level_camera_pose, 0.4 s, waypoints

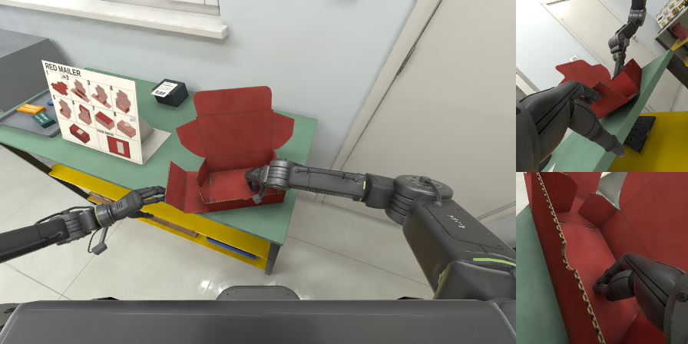R -15 588 349, 0 100 0, -67 0 74, 0, tips 12 42 102, 18 38 104, 6 41 104, -11 42 102, -23 44 92. L -309 550 263, 51 77 38, -66 64 -39, 81, tips 13 10 103, 17 -87 105, 3 -90 105, -10 -90 102, -23 -85 87. Base. Head 0 54. Camera 1362, 0 81 58, 100 0 0
R496647337500600500433500574000t500500500i500500500m500500500r500500500l500500500 L423638316551577538434564461081t500500500i500500500m500500500r500500500l500500500 B500500500 E500500

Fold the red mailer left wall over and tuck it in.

R497649337500600500432500573000t505527482i498485491m498491495r500501500 L416637313552577538434564461081i500493497m500499501l499498498 B500500501
